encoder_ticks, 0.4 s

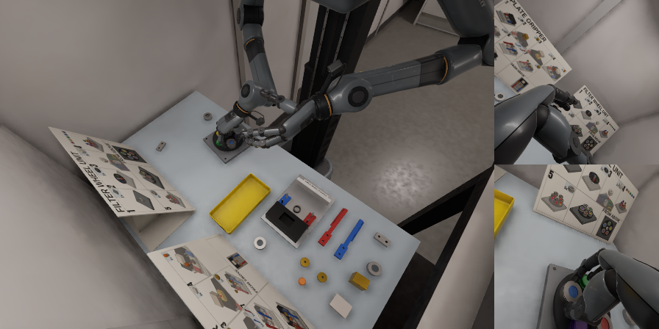R joints 10 9 -61 79 -25 -77 95, 455 -6 931, 1 -1 -100, 91 -42 1, 19, tips 17 22 123, 26 69 124, 6 45 64, -14 43 56. L joints -28 49 -18 131 -1 -9 135, 470 180 1231, 44 -89 -9, -84 -45 29, 96, tips 17 13 122, 29 -106 123, 6 -107 125, -18 -107 121. Torso joints 933. Camera 718 485 1643, -29 -44 -85, -77 64 -6
2166,2149,1353,2953,1760,1176,3125,19,17,22,123,26,69,124,6,45,64,-14,43,56,1733,2605,1842,3534,2031,1943,3583,96,17,13,122,29,-106,123,6,-107,125,-18,-107,121,933

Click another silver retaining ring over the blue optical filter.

2166,2152,1352,2954,1761,1179,3122,24,16,18,123,26,72,124,6,45,64,-13,43,56,1734,2606,1842,3533,2031,1943,3583,96,17,13,122,29,-106,124,6,-107,125,-18,-107,121,933
